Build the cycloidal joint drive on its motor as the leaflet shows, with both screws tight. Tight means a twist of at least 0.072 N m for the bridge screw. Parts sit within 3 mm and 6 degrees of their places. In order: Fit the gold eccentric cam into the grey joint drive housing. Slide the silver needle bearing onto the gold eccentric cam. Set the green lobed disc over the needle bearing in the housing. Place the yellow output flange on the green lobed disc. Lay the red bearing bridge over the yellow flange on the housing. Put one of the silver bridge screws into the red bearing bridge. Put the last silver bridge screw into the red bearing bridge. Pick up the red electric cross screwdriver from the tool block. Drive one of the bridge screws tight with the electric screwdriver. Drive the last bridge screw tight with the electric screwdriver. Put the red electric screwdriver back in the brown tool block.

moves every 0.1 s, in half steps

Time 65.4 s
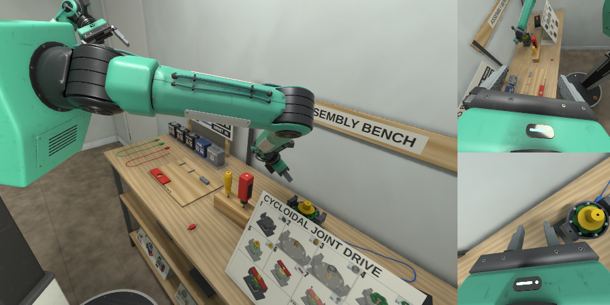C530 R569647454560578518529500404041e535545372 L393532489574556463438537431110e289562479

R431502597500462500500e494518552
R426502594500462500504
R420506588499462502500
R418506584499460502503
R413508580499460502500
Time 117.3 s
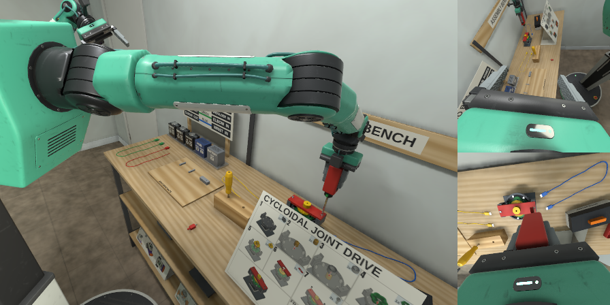C530 R592620407500600500572500431042e534525346 L393532489574556463438538431110e289562479

R497506498
hold
hold
hold
R498506499
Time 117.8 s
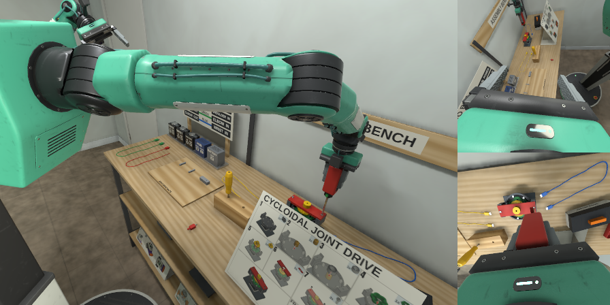C530 R592620407500600500572500431042e534525346 L393532489574556463438538431110e289562479

hold
hold
R497506498
hold
hold
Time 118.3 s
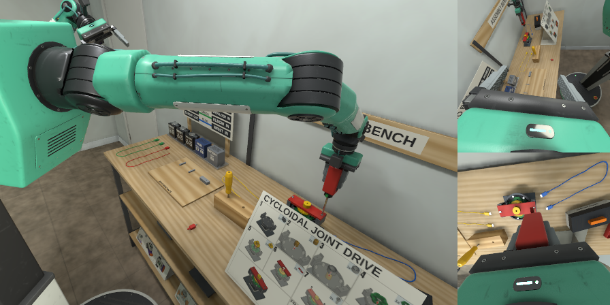C530 R592620407500600500572500431042e534525346 L393532489574556463438538431110e289562479

hold
R498506499
hold
hold
R496506500
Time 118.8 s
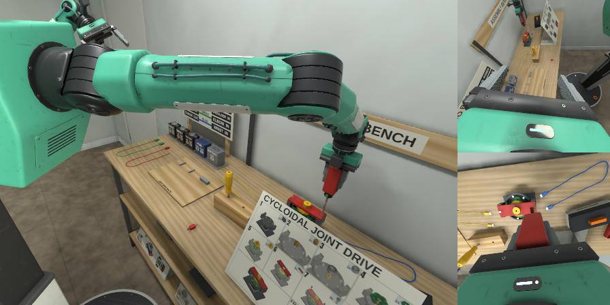C530 R592620407500600500572500431042e534525346 L393532489574556463438538431110e289562479

hold
R497506498
hold
hold
hold
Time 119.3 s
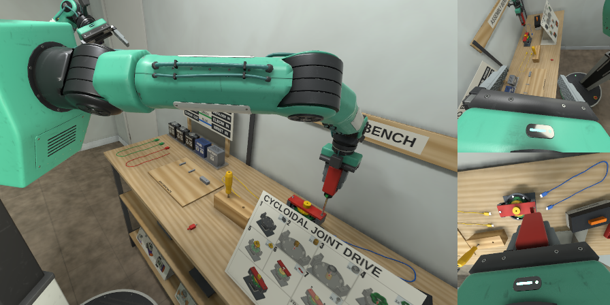C530 R592620407500600500572500431042e534525346 L393532489574556463438538431110e289562479

R498506499
hold
hold
R497506498
hold
